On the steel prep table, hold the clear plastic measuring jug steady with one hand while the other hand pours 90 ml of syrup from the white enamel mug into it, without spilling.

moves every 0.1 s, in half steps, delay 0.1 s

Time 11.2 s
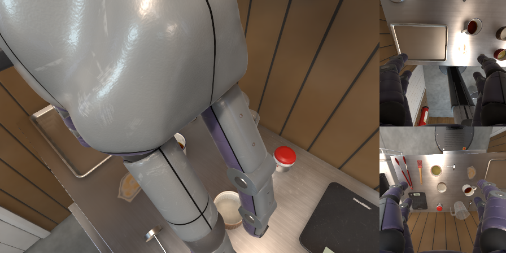C550 R494543273500600500427500568151t522413676i522587676m478587676r478413676e504469167 L432559356500600500573500432151t522588676i522412676m478412676r478588676e332527366

hold
R500504500 L500504500
R500514500e500514500 L500512500e500514500
R500526500e500528500 L500526500e500528500
R500536500e500538500 L500538500e500538500
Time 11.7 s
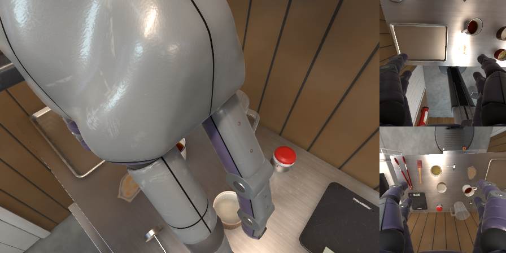C550 R494546273500600500427500568151t522413676i522587676m478587676r478413676e504472167 L432562356500600500573500432151t522588676i522412676m478412676r478588676e332530366

R500546500e500540500 L500546500e498542499
R500550500e502542501 L500550500e498544499
R500542500e500540500 L500544500e498540499
R500538500e500540500 L500538500e500538500
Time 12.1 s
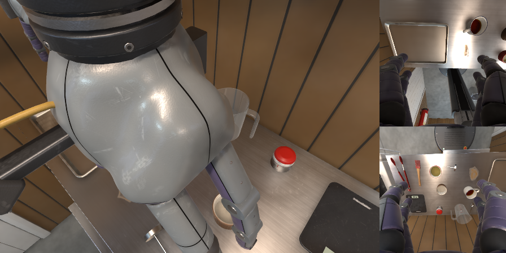C550 R494556273500600500427500568151t522413676i522587676m478587676r478413676e504481167 L432573356500600500573500432151t522588676i522412676m478412676r478588676e332539366

R498538499e500540500 L498538499e500540500
R498540499e500540500 L498540499e500540500
R500540500e500540500 L500540500e500540500
R500538500e500540500 L500538500e502540501
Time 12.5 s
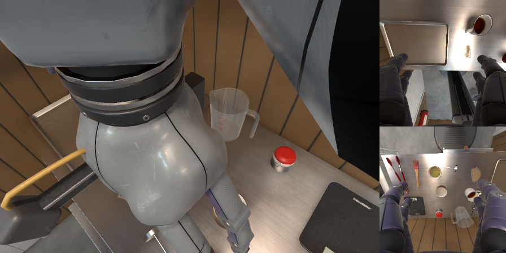C550 R494565273500600500427500568151t522413676i522587676m478587676r478413676e504490167 L432581356500600500573500432151t522588676i522412676m478412676r478588676e332548366

R500540500e500540500 L500540500e500540500
R500540500e500540500 L500540500e500540500
R501538498e500540500 L500538500e500540500
R500536500e500540500 L500536500e500538500
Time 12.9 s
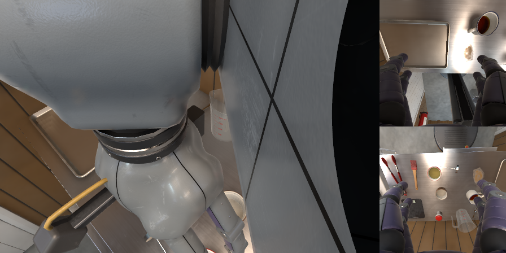C550 R494575273500600500427500568151t522413676i522587676m478587676r478413676e504499167 L432591356500600500573500432151t522588676i522412676m478412676r478588676e332557366

R500536500e498540499 L501534498e502538501
R500528500e498538499 L500528500e504538502
R500514500 L500516500
hold
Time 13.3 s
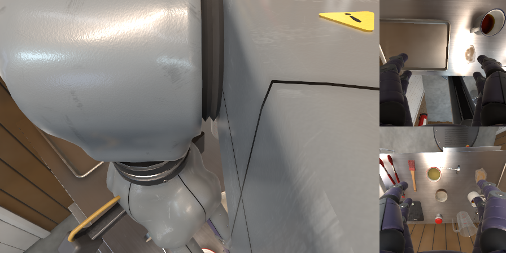C550 R494580273500600500427500568151t522413676i522587676m478587676r478413676e504507167 L432596356500600500573500432151t522588676i522412676m478412676r478588676e332564366

hold
hold
hold
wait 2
R501500498
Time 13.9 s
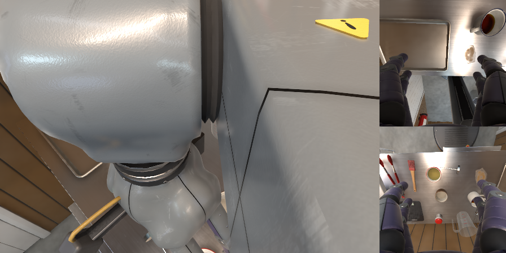C550 R494580273500600500427500568151t522413676i522587676m478587676r478413676e504506167 L432596356500600500573500432151t522588676i522412676m478412676r478588676e332564366

R505498498502504501500
R509496500503506504500
R513494500504508506500e497508488
R516492499505510507500
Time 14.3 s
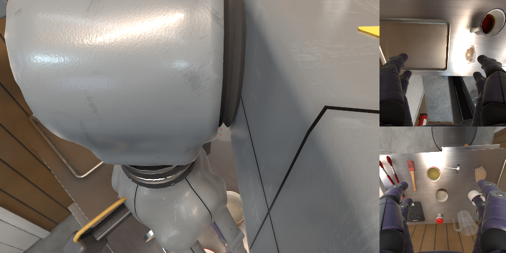C550 R496579273497600502430497571151t522413676i522587676m478587676r478413676e504508166 L432596356500600500573500432151t522588676i522412676m478412676r478588676e332564366

R518492500505512507500e498512481
R522490500507514508500
R527488500509516509500e498514477
R530488497510518512500e497514474
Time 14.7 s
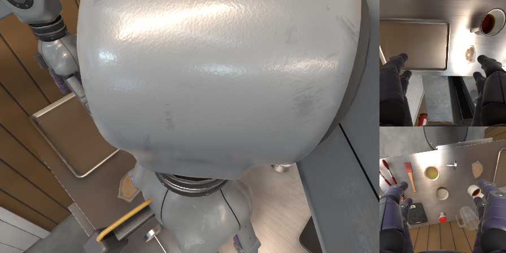C550 R501577273491599510440487579151t522413676i522587676m478587676r478413676e503511161 L432596356500600500573500432151t522588676i522412676m478412676r478588676e332564366

R533488496511520514500
R535488497511522514500e500526473
R539488497512522517500e495522473
R542488496514522518500
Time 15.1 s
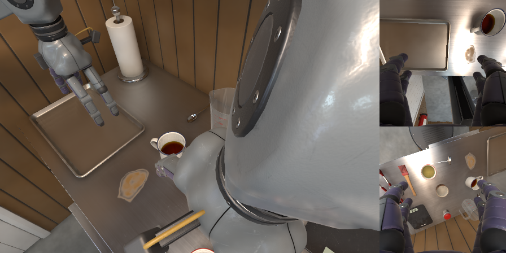C550 R508574273482596520454474585151t522413676i522587676m478587676r478413676e503517155 L432596356500600500573500432151t522588676i522412676m478412676r478588676e332564366

R542488496514524518500e501534471
R545490495515526520500e498532472
R547492494515524523500e501538474
R547494494515524523500
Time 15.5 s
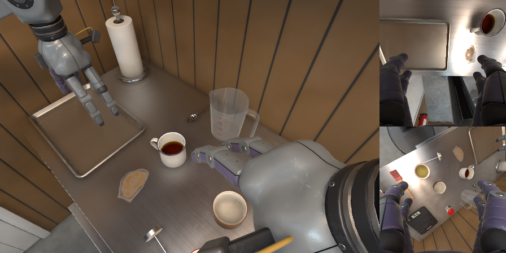C550 R518571272472589535476458588151t522413676i522587676m478587676r478413676e504525148 L432596356500600500573500432151t522588676i522412676m478412676r478588676e332564366

R549498495515524525500e506546478 L500500500
R550502498516524528500
R549504499516524528500
R548508501516524528500
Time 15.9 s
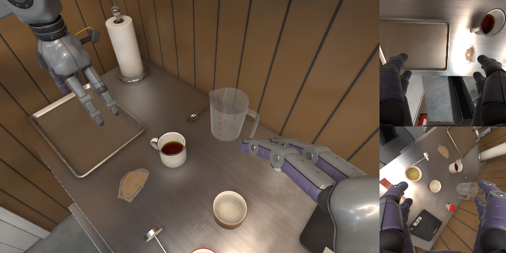C550 R530571272462575554506444583151t522413676i522587676m478587676r478413676e505537144 L432596356500600500573500432151t522588676i522412676m478412676r478588676e332564366

R547512503515522529500e511548492
R546518507514520531500e514554498
R546522511512520530500e514554503
R543526516512518530500e517556506
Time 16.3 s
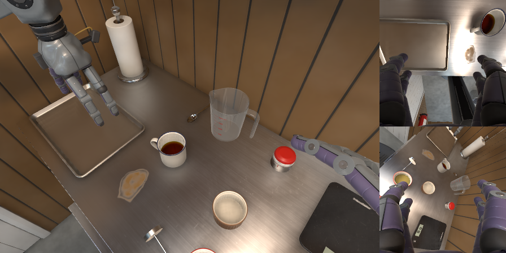C550 R539574274456561566530441575151t522413676i522587676m478587676r478413676e508548143 L432596356500600500573500432151t522588676i522412676m478412676r478588676e332564366

R539528521511516532500e517552511
R535532524509516531500
R533536529508514530500
R530536535508512530500
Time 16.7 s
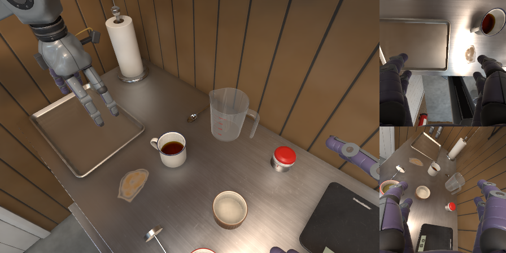C550 R547580280451544575552446566151t522413676i522587676m478587676r478413676e513560147 L432596356500600500573500432151t522588676i522412676m478412676r478588676e332565366

R526542539506512529500e520540527
R521542544502510528500e521528530 Le498494499
R516542545501508525500e521524535
R513544555499508529500e525530541
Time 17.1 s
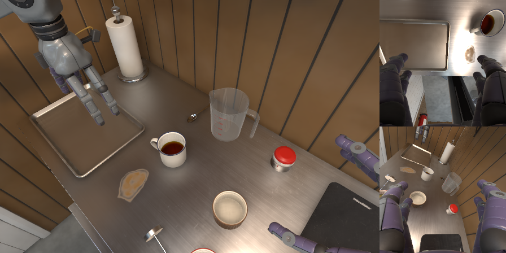C550 R552590290448530580568458560151t522413676i522587676m478587676r478413676e517568154 L432596356500600500573500432151t522588676i522412676m478412676r478588676e332564366

R511546559499508526500
R511546559495508524500e523520544
R505542554494506522500e522508542
R503536548494504517500 Le498496499
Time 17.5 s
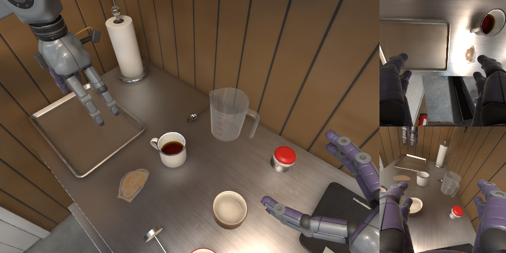C550 R554598301447524581576472559151t522413676i522587676m478587676r478413676e522573164 L432596356500600500573500432151t522588676i522412676m478412676r478588676e332565366

R501536549493504514500
R501536549492504512500e517504539
R498538546490504511500 Le500504500
R504526546490504511500
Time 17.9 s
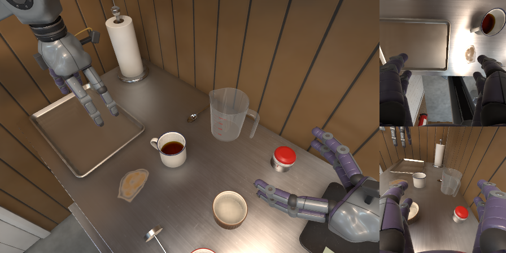C550 R554606313446523581580485558151t522413676i522587676m478587676r478413676e526574174 L432596356500600500573500432151t522588676i522412676m478412676r478588676e332565366

R500526540489504508500e514494536
R500530533490504506500e512494530 Le500502500
R504518533491504505500
R505518531492504503500e509486531
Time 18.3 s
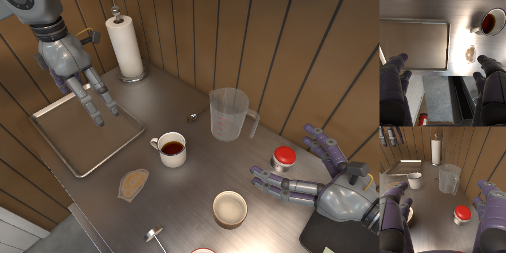C550 R555611320446526580581493558151t522413676i522587676m478587676r478413676e529572182 L432596356500600500573500432151t522588676i522412676m478412676r478588676e332564366

R505520527490504502500
R507512523491504500500e507486523
R504512520493502501500
R506510516494502499500e506486521
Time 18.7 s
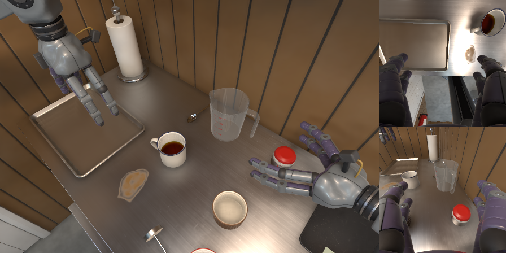C550 R556615325447530579583497556151t522413676i522587676m478587676r478413676e531570188 L432596356500600500573500432151t522588676i522412676m478412676r478588676e332564366

R505510513494502499500 Le498498499
R505506513496502500500
R504506511496502500500
R504508506496502500500 L498502499
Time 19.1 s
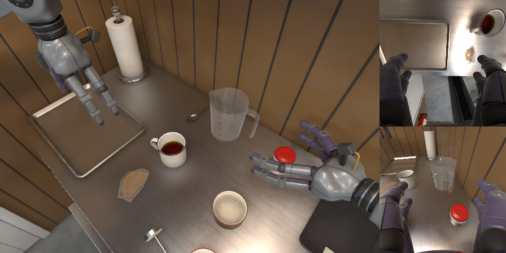C550 R557617328448533579583500555151t522413676i522587676m478587676r478413676e531567192 L432596356500600500573500432151t522588676i522412676m478412676r478588676e332564366

R505500504498502499500
R501500503
hold
hold
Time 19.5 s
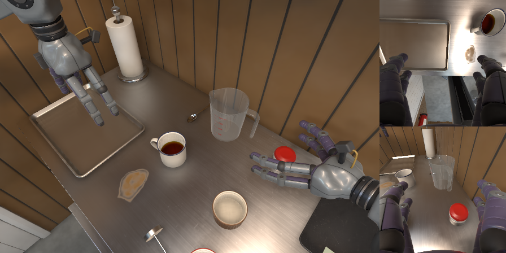C550 R557617329449534579584500555151t522413676i522587676m478587676r478413676e531567193 L432596356500600500573500432151t522588676i522412676m478412676r478588676e332564366

hold
R502500501t500502500i500498500m500498500r500502500 L503500499501502498500t500497500i500503500m500503500r500497500
R502502501t500511500i500489500m500489500r500511500 L503502499t500489500i500511500m500511500r500489500
R501502503t500512500i500488500m500488500r500512500 L505502498503504495500t500496501i500506502m500506502r500494502
R502502505t500510500i500489500m500489500r500511500 L508504497502508492500t500489503i500517504m500517504r500483504
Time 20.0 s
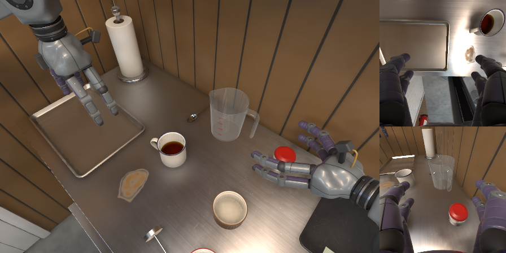C550 R558618329449534579584500555136t522422676i522577676m478577676r478423676e531567193 L433597356502600501572499430140t522580676i522420677m478420677r478580677e332564366

R501502507498498499500t500506500i500489500m500489500r500511500 L511506496503510490500t500499499i500503499m500503499r500497499
R503502508t500505500i500489500m500489500r500511500 L513508495504510487500i500499498m500499498r500501498
R504504511500498500500t500505500i500489500m500489500r500511500 L518510495505512485500t500502498i500496497m500496497r500504497
R504506511500498500500t500507500i500489500m500489500r500511500 L518512495504516482500t500497501i500505501m500505501r500495501
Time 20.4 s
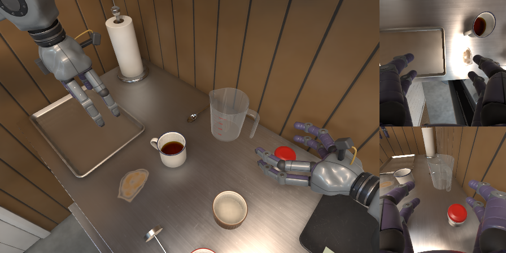C550 R559619331447534578583500556113t522431676i522563676m478563676r478437676e532568196 L437599355513599504564494423135t522578676i522424676m478424676r478576676e329565365

R503506512500498500500t500508500i500489500m500489500r500511500 L521512494505518480500t500485502i500523502m500523502r500477502
R503508512498498499500t500508500i500489500m500489500r500511500 L521514493506518478500t500499500i500499500m500499500r500501500
R502508514498498499500t500509500i500489500m500489500r500511500 L524516492506518478500
R504508515500496500500t500509500i500489500m500489500r500511500 L525518490507520477500
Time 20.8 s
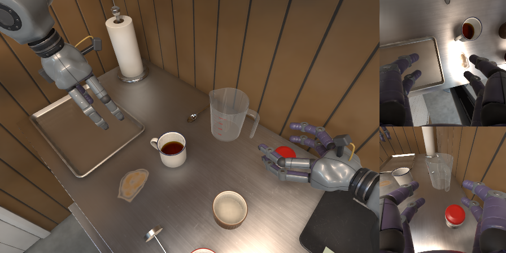C550 R559620334446535576582500558088t522442676i522549676m478549676r478451676e532569201 L443602353529595505551489415129t522575676i522427677m478427677r478573677e323566362

R505508513t500509500i500488500m500488500r500512500 L527518491508522475500
R502510514499498497500t500509500i500489500m500489500r500511500 L528520493508522475500
R500508513499498497500t500510500i500495500m500495500r500505500 L526522493506522474500
R497508514500496500500t500512500i500496500m500496500r500504500 L525522494506522474500
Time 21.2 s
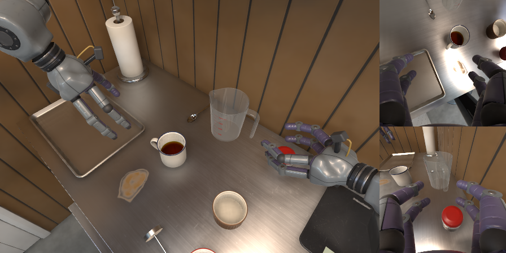C550 R560622337445536575580500559067t522453676i522539676m478539676r478461676e532570207 L449606352545589504535486407132t522576676i522424676m478424676r478576676e315566359

R497508514500496500500t500501499i500497499m500497499r500503499 L527524495506522474500
R499510515498498499500t500505499i500488498m500488498r500512498 L531526495506524474500
R500508513498498499500t500504500i500499500m500499500r500501500 L529528494509524473500
R498508513500496500500t500508499i500492498m500492498r500508498 L528528493509522473500
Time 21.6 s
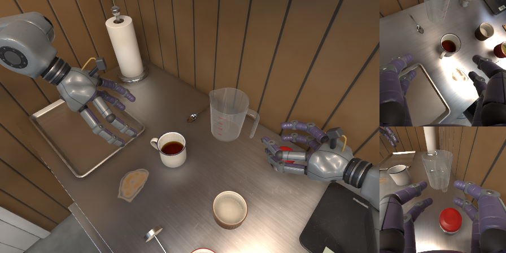C550 R559624341442536573579500562052t522461676i522533675m478533675r478467675e531572212 L457612350563577499513488402133t522576676i522424676m478424676r478576676e310566355

R496508513t500503501i500505501m500505501r500495501 L525528494506520474500
R495510515498498499500 L525528499505520476500
R497508516498498499500m500506501r500494501 L525526499507520477500
R496510513500498500500 L526524497506518478500
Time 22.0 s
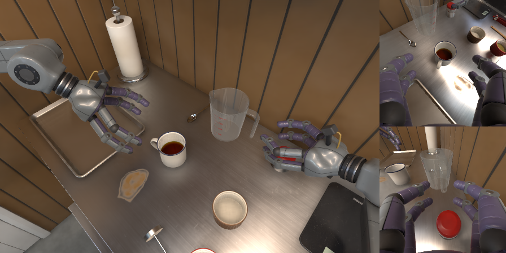C550 R558626343441537572577500563054t522463677i522536676m478536676r478464676e530574218 L463617349574567492497491400133t522576676i522424676m478424676r478576676e308568354

R495510511501498498500t500500499 L524522496505516480500
R496508509 L522522495505516480500
R497506507498498499500 L521522497504514482500
R494506508 L519518498504512487500
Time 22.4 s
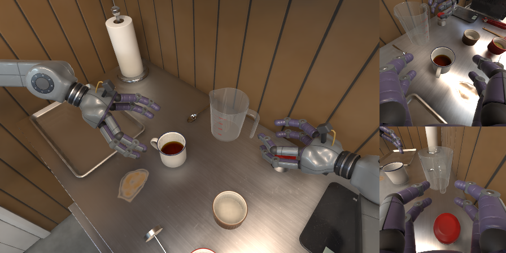C550 R557628346440537571576500565054t522463676i522536676m478537676r478463676e529575221 L469622348582555484483497402133t522576676i522424676m478424676r478576676e309572354

R494504508500498500500 L516514499503510488500
R498504504500498500500 L512512499503508490500
R498502504 L507508499502504492500
L504502500
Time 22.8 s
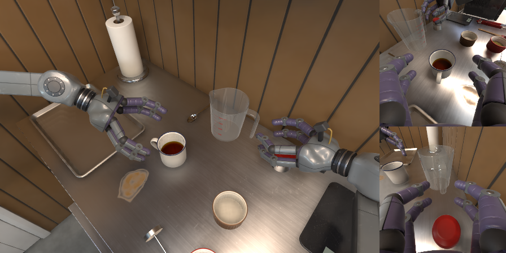C550 R557629347439537570575500566054t522463676i522536676m478537676r478463676e528576223 L471624348584551481478499402133t522576676i522424676m478424676r478576676e310575354

L501500498501500498500
L500500500
hold
hold
R499498502 L501502498
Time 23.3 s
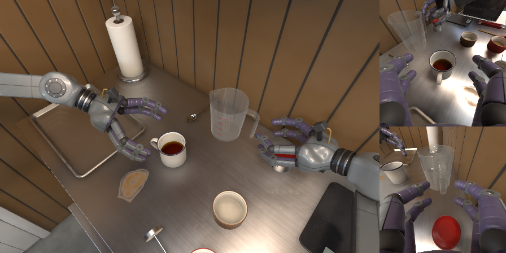C550 R557629347439537570576500566054t522463676i522536676m478537676r478463676e528576223 L471624348584550481478500402133t522576676i522424676m478424676r478576676e311575354

R496496503 L503508499
R496494505502498501500 L506514501
R495492506i500499500m500499500r500501500 L509518500i500499500m500499500r500501500
R493494510501498503500t500501500i500500499 L510522498t500496501i500505501m500505501r500495501
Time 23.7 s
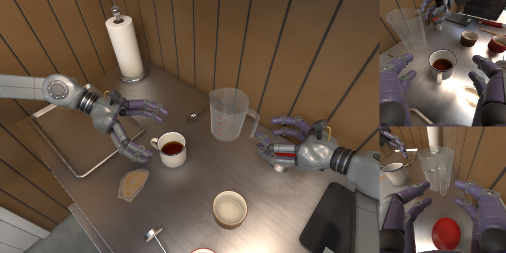C550 R556628348438537570575500566054t522463676i522536676m478537676r478463676e528576224 L473626348584550481478500402133t522576676i522424676m478424676r478576676e312577355

R493492510503498504500t500500501i500499500 L511526496t500498500i500502500m500502500r500498500
R490492511t500503500i500494499m500495499r500505499 L512528494t500496501i500504501m500504501r500496501
R487492514504498502500i500498500m500498500r500502500 L513528495t500499499i500500499m500500499r500500499
R487490514505498504500t500504499i500495499m500494499r500506499 L514528498t500499500i500501500m500501500r500499500e517512506
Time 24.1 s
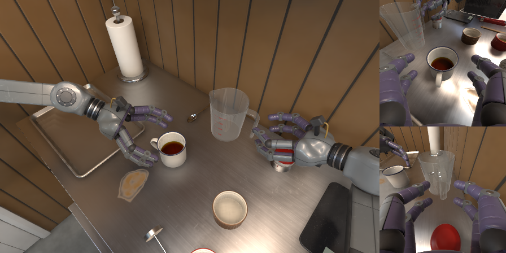C550 R553626351436533569574500568048t522466676i522533675m478534676r478466676e527576226 L476633347584550481478500403125t522572676i522428677m478428677r478572677e315581356

R489492514505498504500t500502500i500500501m500499500r500501500 L516526499t500496501i500508501m500508501r500492501
R489494513t500504499i500495499m500495499r500505499 L516522499500500500500t500499500i500499500m500499500r500501500
R487498514504498502500t500502501i500499501m500499501r500501501 L518522495t500497500i500504500m500504500r500496500
R487496514503498504500t500503500i500495499m500496500r500504500 L516518494t500500499i500499499m500499499r500501499
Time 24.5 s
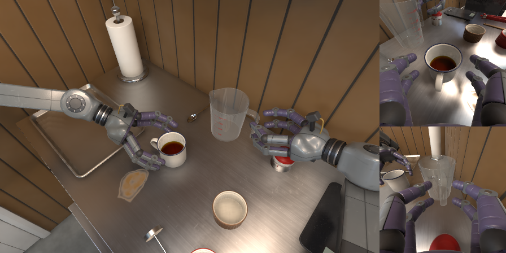C550 R551625354435531570573500568042t522469675i522530675m478530675r478470675e526577229 L479638346584550480477500403121t522570677i522430677m478430677r478570677e319585357

R488498512503498504500i500500501m500500501r500500501 L513516495t500497499i500501499m500501499r500499499
R490498511t500503499i500495499m500495499r500505499 L511514496t500497499i500502499m500502499r500498499
R493498510502498501500t500500501i500500501m500499500r500501500 L511512496t500496499i500503499m500503499r500497499
R495498506t500500501i500501500m500501500r500499500 L510506498t500497500i500504500m500504500r500496500
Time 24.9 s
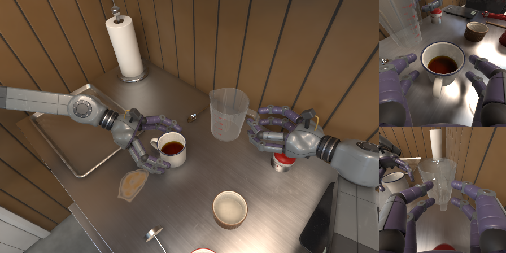C550 R549624356433528569572500569036t522471675i522527675m478527675r478473675e525579232 L482641345584550480478500403113t522566676i522433676m478433676r478567676e322587358

R496500505502500501500m500502501r500498501 L507502499t500497501i500505501m500505501r500495501
Lt500499500i500502500m500502500r500498500
Lt500499500i500506500m500505500r500495500
Lt500493500i500513500m500513500r500487500
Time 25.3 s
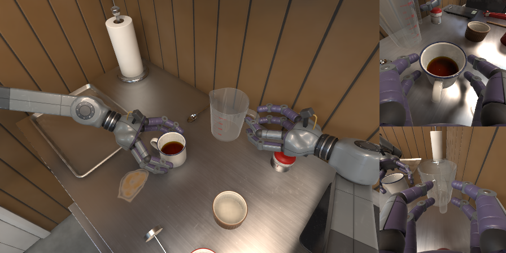C550 R548624357433528569572500569039t522471676i522529676m478529676r478471676e525579232 L483642345584550481478500403107t522563676i522438676m478438676r478562676e323588358

Rt500502499i500499500m500498499r500502499 Lt500501500i500498500m500498500r500502500
Rt500506498i500494498m500493498r500507498 L500500500
Rt500504500i500497500m500496500r500504500
Rt500502500i500497500m500497500r500503500
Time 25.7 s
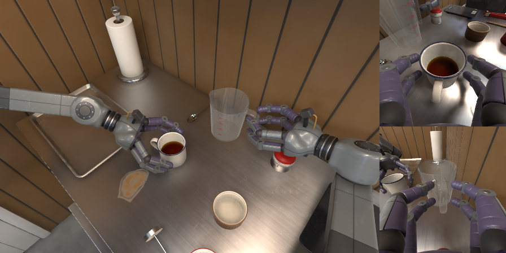C550 R548624357433528569572500569031t522475675i522526675m478525675r478475675e525579232 L483642345584550481478500403108t522564676i522437676m478437676r478563676e323588358

Rt500506499i500491498m500491498r500509498
Rt500501500i500499500m500498500r500502500
Rt500504499i500495499m500494499r500506499
Rt500503501i500499502m500503502r500501502
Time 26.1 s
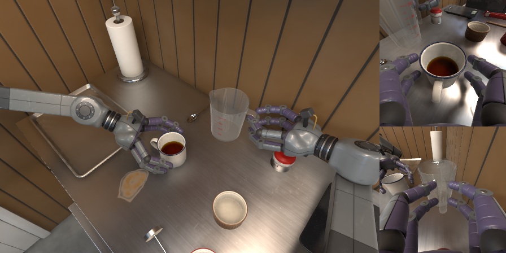C550 R548624357433528569572500569023t522478675i522521674m478520675r478480675e525579232 L483642345584550481478500403109t522564676i522436676m478436676r478564676e323588358

Rt500503501m500503501r500502501
Rt500497501i500498501r500497501
Ri500495500
Rt500501500i500499500m500499500r500501500
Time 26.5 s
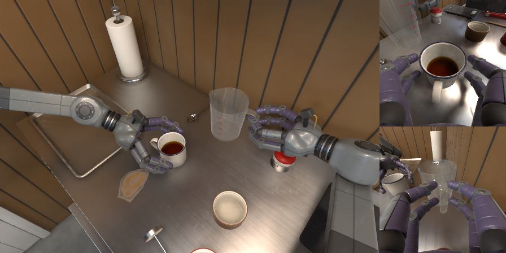C550 R548624357433528569572500569022t522477676i522518676m478523676r478479676e525579232 L483642345584550481478500403109t522564676i522436676m478436676r478564676e323588358

Rt500509497i500493497m500492497r500510497
Rt500513496i500487494m500485495r500517494
Rt500513495i500482492m500483494r500518493
Lt500494500i500507500m500507500r500493500
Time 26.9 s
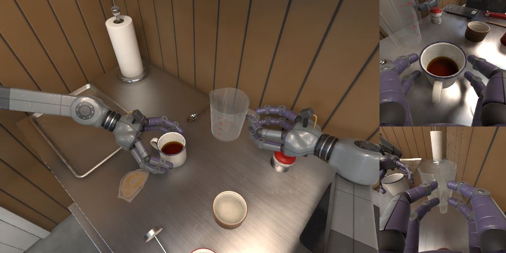C550 R548624357433528569572500570017t522481675i522518675m478520675r478483675e525579232 L483642345584550481478500403109t522564676i522436676m478436676r478564676e323588358

Ri500482493 Li500509500m500510500r500490500
Li500504500m500504500r500496500
Li500504500m500504500r500496500
Lt500499500
Lt500498500
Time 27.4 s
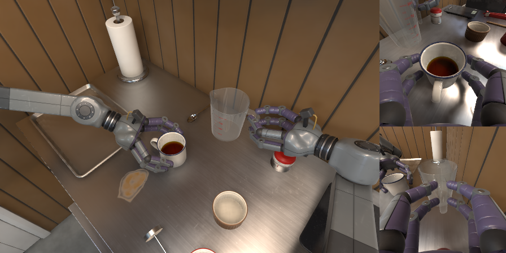C550 R548624357433528569572500570017t522481675i522518675m478519675r478483675e525579232 L483642345584550481478500403094t522558676i522445676m478445676r478555676e323588358

Lt500496500
Lt500494500i500509499m500509499r500491499
Lt500498500i500501500m500501500r500499500
hold
Lt500499500i500502500m500502500r500498500
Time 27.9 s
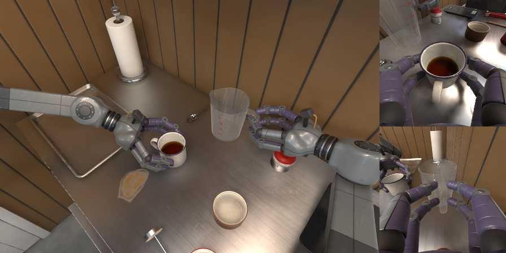C550 R548624357433528569572500570017t522481675i522518675m478519675r478483675e525579232 L483642345584550481478500403087t522554676i522448676m478448676r478552676e323588358

Lt500493500i500512499m500512499r500488499
Lt500497500i500503500m500503500r500497500
Lt500493499i500508499m500508499r500492499
Lt500488499i500517498m500517498r500483498
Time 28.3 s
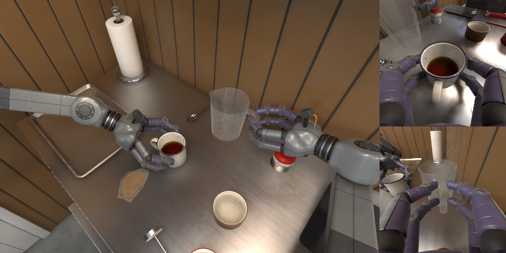C550 R548624357433528569572500570017t522481675i522518675m478519675r478483675e525579232 L483642345584550481478500403077t522549676i522453676m478453676r478548676e323588358

Lt500480497i500529494m500529494r500470494
Lt500476495i500535491m500535491r500464491
Li500535491m500535491r500464491
hold
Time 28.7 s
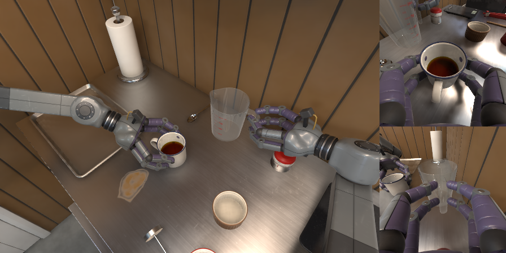C550 R548624357433528569572500570017t522481675i522518675m478519675r478483675e525579232 L483642345584550481478500403071t522545675i522455675m478455675r478545675e323588358

hold
L500496500
L500494500
L500486500
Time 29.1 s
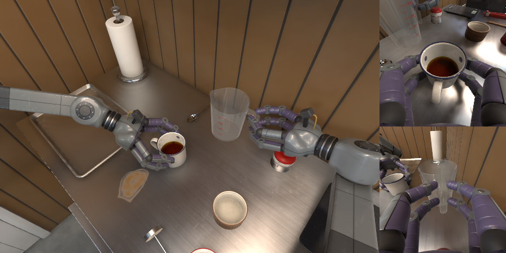C550 R548624357433528569572500570017t522481675i522517675m478519675r478483675e525579232 L483642345584550481478500403071t522545675i522455675m478455675r478545675e323587358

L500480500
L503474499
L502470501
L499464502t500474495i500538490m500538490r500461490
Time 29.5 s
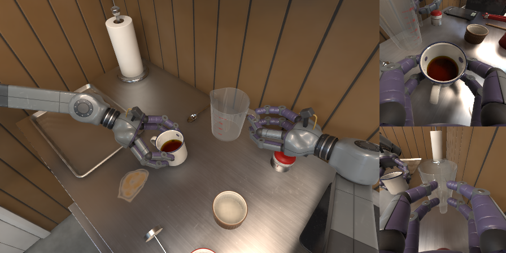C550 R548624357433528569572500570017t522481675i522517675m478519675r478483675e525579232 L483636345584550481478500403069t522544675i522456675m478456675r478545675e323586359

L499462502
L501462503
L501464503500498500500
L501462503
